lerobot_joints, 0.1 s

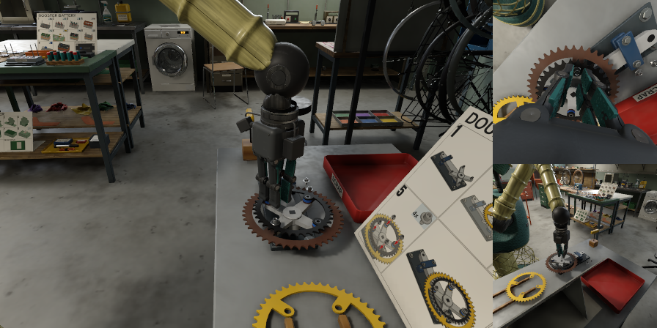R joints 146 -14 -49 121 44 -53 39, 540 -488 966, 0 0 -100, 95 -33 0, 17. Torso joints 506. Base. Camera 75 -714 1312, 74 47 -48, 53 -85 0
{"j1.pos": 146.0, "j2.pos": -14.0, "j3.pos": -48.6, "j4.pos": 120.9, "j5.pos": 43.9, "j6.pos": -52.9, "j7.pos": 39.3, "grip.pos": 15, "t1.pos": 506.0, "forward.pos": 0.0, "left.pos": 0.0, "turn_left.pos": 0.0}

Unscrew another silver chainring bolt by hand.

{"j1.pos": 146.7, "j2.pos": -14.2, "j3.pos": -48.3, "j4.pos": 121.7, "j5.pos": 43.6, "j6.pos": -52.5, "j7.pos": 61.9, "grip.pos": 15, "t1.pos": 505.3, "forward.pos": 0.0, "left.pos": 0.0, "turn_left.pos": 0.0}
